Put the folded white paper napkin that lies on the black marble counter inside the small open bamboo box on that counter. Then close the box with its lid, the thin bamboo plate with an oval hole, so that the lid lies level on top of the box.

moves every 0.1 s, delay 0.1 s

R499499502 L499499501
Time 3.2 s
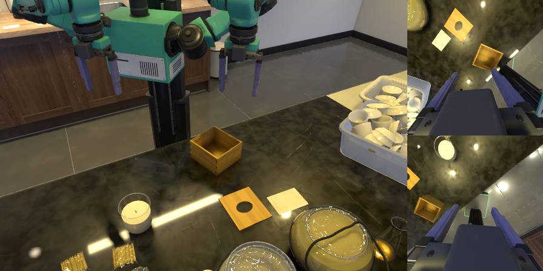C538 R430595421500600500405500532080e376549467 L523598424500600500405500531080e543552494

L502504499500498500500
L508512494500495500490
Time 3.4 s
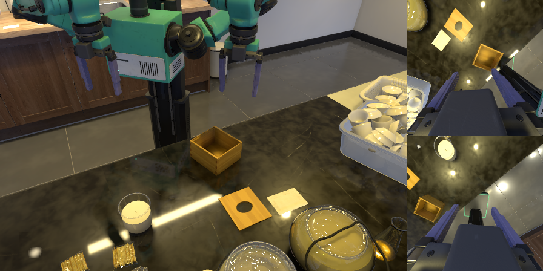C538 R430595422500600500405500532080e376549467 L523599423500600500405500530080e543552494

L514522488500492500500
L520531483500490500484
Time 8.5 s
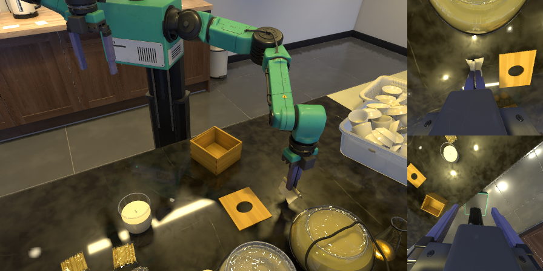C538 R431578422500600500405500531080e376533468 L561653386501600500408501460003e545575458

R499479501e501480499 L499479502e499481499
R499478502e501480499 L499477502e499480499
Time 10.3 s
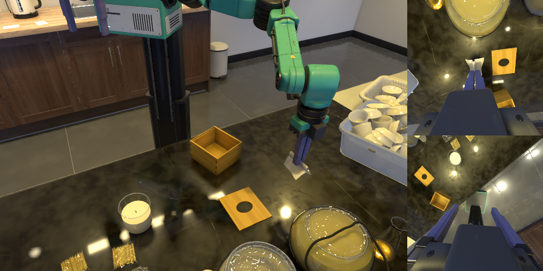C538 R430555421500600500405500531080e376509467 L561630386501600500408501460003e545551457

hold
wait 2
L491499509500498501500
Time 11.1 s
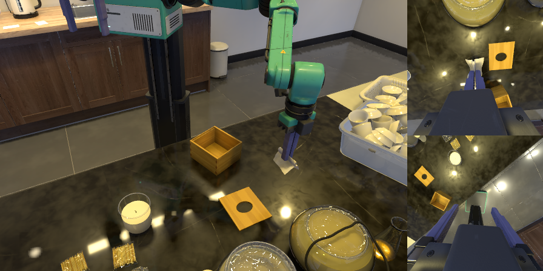C538 R431555422500600500405500531080e376509467 L552631395499600501411500455003e548539462

L460504536503492503500
L460505536503492503500
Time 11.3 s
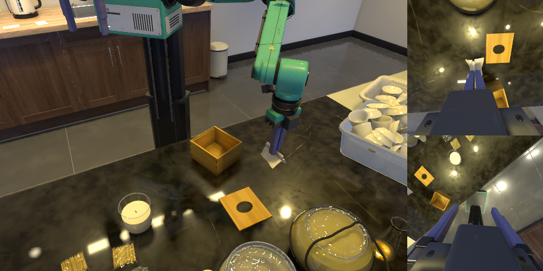C538 R430555422500600500405500531080e376509467 L544632402497600503414499450003e547532464

L461505536504493503500
L461505537504493503500
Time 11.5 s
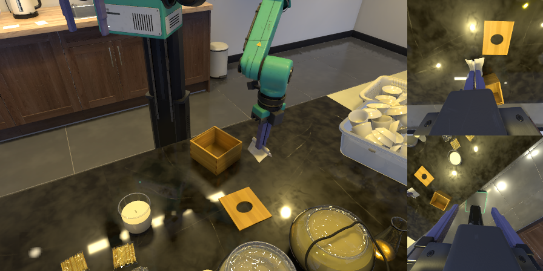C538 R430555421500600500405500531080e376509467 L536633409495600506416499445003e547528465

L461506537503492503500
L461506536503492503500
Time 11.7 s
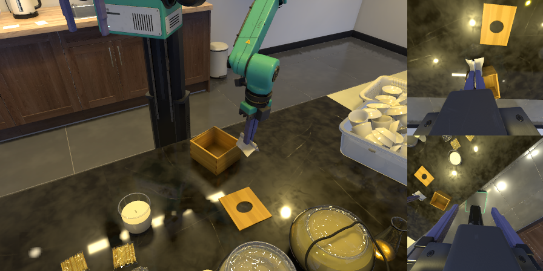C538 R430555421500600500405500531080e376509467 L528635417493600507420499440003e546524467

L462505535504493503500
L466504531503494503500
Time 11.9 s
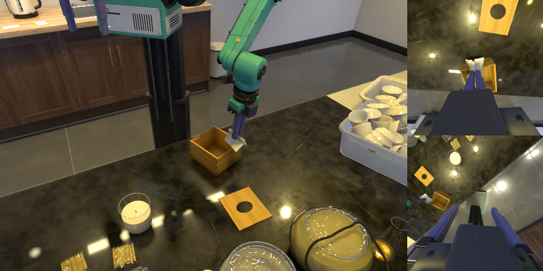C538 R430555422500600500405500531080e376509467 L520636424491599510423499436003e546523467

L471503527503495502500
L477502521502496501500
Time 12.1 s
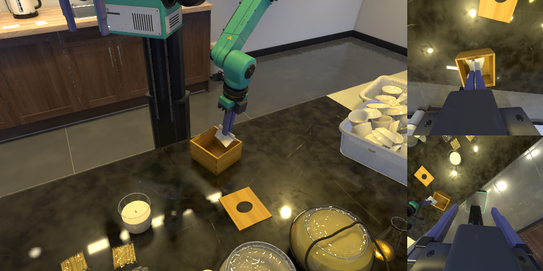C538 R430555422500600500405500531080e376509467 L514637430489599511426500433003e545522467

L481501515502497501500
L489500509501498501500
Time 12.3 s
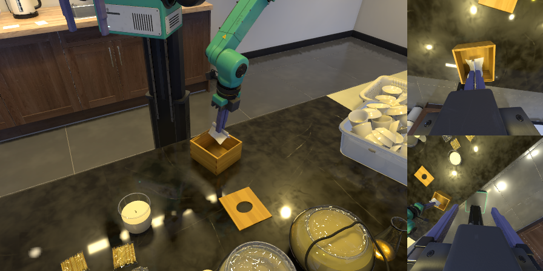C538 R430555421500600500405500531080e376509467 L510637433489599512427500431003e545522467

hold
hold
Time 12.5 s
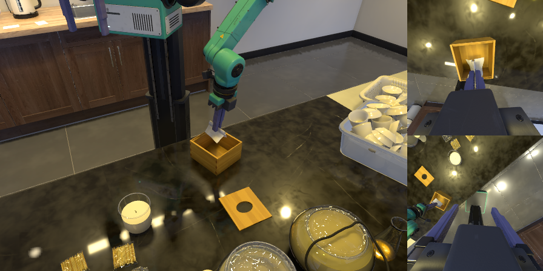C538 R430555421500600500405500531080e376509467 L509637434488599512428500431003e545522467

L499499501500500501500
hold
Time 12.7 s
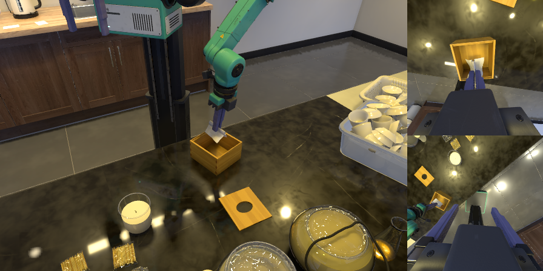C538 R431555421500600500405500531080e376509467 L509637434488598512428500431003e545522467

hold
hold
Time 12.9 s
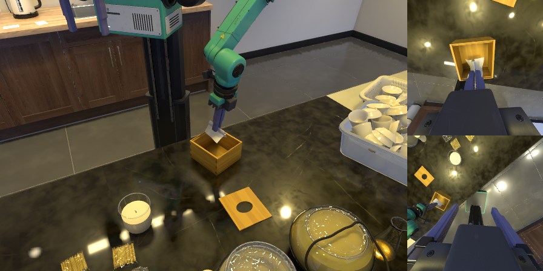C538 R430555421500600500405500531080e376509467 L509637434487598512428500431003e545522467

hold
L499499502
L499499503
hold
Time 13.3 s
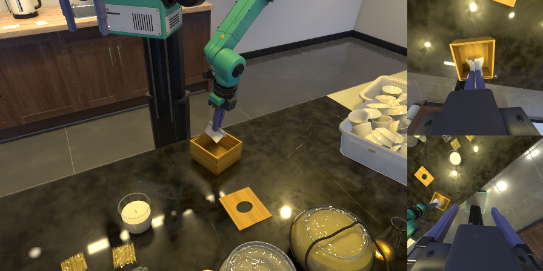C538 R430555421500600500405500531080e376509467 L509637434487598512428499431003e545522467

hold
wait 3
L499508501500500499500
